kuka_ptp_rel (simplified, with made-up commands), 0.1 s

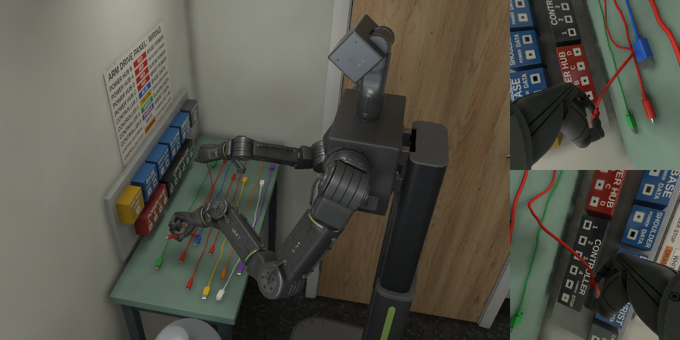R joints 17 17 -25 100 -20 -56 -25, 607 -214 1002, 54 -67 -51, 78 63 0, 3, tips 14 27 90, 15 48 91, 6 38 53, -8 36 47, -18 35 43. L joints 19 17 -42 94 -26 -60 -4, 576 135 935, 50 63 -59, -78 62 0, 3, tips 13 -28 90, 15 -50 91, 5 -38 53, -9 -36 47, -18 -35 43. Torso joints 855. Base. Camera 19 1047 1975, 24 -76 -60, -95 -30 0

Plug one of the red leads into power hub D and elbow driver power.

R: PTP_REL {A1 1.25, A2 -0.04, A3 -1.06, A4 1.59, A5 2.79, A6 -1.52, A7 -2.33}
R: GRIP(0.0)
L: PTP_REL {A1 0.73, A2 -0.50, A3 -1.36, A4 -0.11, A5 0.99, A6 1.31, A7 -1.62}
L: GRIP(0.0)
L: SET_thumb({thumb_x 0.6, thumb_y -1.1, thumb_z -0.6})
